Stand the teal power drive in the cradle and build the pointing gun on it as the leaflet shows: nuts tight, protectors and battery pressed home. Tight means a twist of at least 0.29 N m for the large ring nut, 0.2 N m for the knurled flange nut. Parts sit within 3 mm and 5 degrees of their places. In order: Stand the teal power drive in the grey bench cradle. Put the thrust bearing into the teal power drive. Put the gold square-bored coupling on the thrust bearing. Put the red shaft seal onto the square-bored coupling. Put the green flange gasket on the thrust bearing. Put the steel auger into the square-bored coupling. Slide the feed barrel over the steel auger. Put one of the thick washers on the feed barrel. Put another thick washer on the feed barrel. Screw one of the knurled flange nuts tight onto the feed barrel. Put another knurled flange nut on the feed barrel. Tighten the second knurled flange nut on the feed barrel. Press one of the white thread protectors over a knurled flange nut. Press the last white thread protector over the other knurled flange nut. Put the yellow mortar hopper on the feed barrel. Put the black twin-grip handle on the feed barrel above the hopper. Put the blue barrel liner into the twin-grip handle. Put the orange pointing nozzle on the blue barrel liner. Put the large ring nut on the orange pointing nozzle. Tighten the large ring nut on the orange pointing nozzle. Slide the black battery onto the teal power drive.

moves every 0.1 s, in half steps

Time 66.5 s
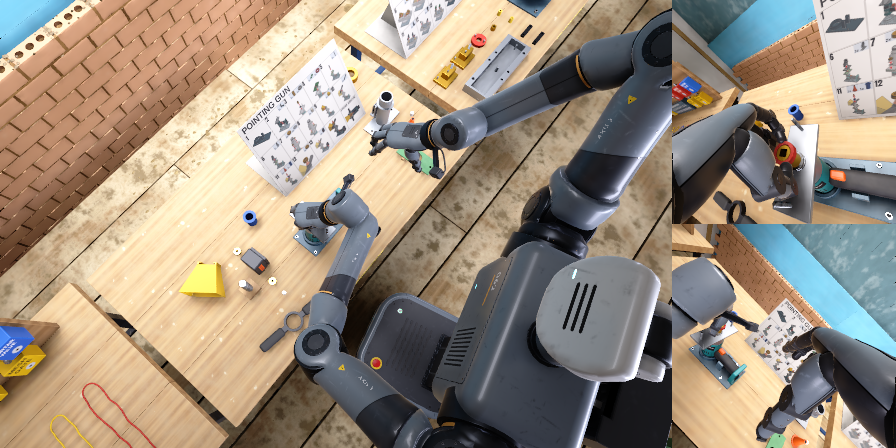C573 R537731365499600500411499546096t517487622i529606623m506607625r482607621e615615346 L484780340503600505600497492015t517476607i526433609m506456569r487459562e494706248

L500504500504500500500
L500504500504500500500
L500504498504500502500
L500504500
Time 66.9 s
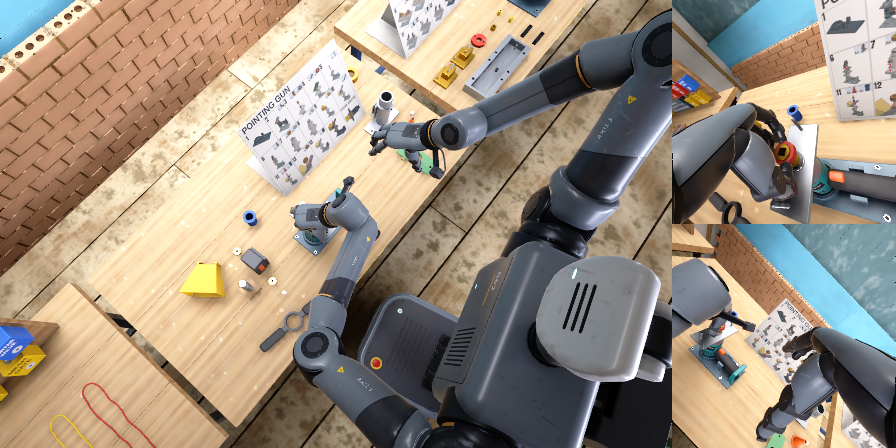C573 R537731365499600500411499546096t517487622i529606623m506607625r482607621e615615346 L484781340502600508600498492015t517476607i526433609m506456569r487459562e494707247

L500504500504500500500
L500504500
L500504500504500500500
L500504500504500500500
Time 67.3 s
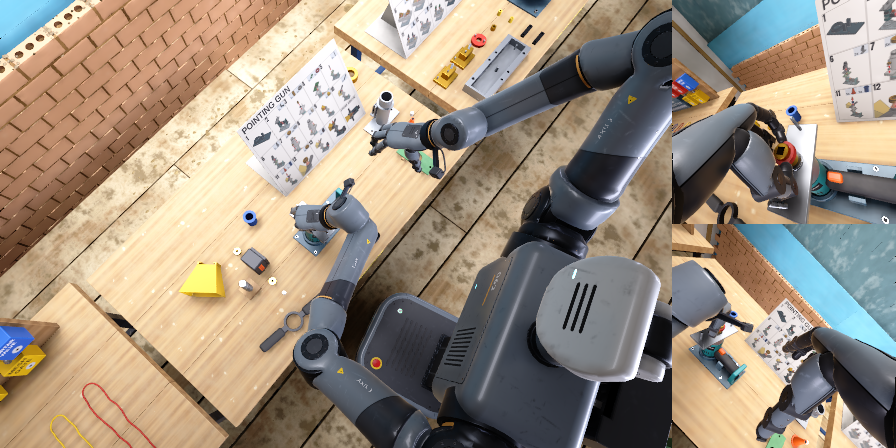C573 R537731365499600500411499546096t517487622i529606623m506607625r482607621e615615346 L484782340502599511600499492015t517476607i526433609m506456569r487459562e494707246

L500504498504500500500
L500506498
L500510500502500500500
L500510500
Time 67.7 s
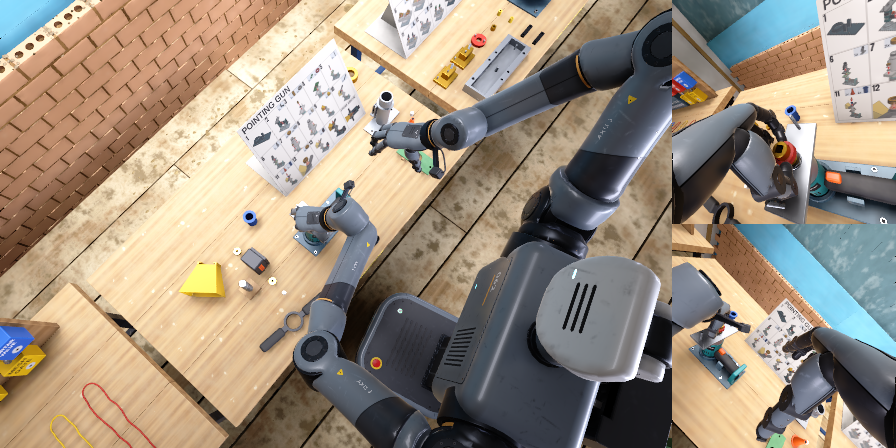C573 R537731365499600500411499546096t517487622i529606623m506607625r482607621e615615346 L484783340502599513600499492015t517476607i526433609m506456569r487459562e494708246

L500510500
L500510500
L500512500e502498504
L500512500
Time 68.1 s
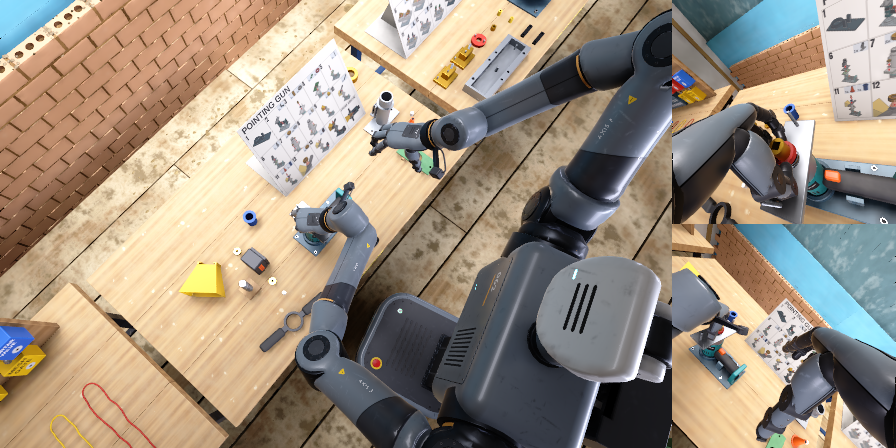C573 R537731364499600500411499546096t517487622i529606623m506607625r482607621e615615346 L484786340502599513600499492015t517476607i526433609m506456569r487459562e495709246

L500510500
L500508500
hold
hold
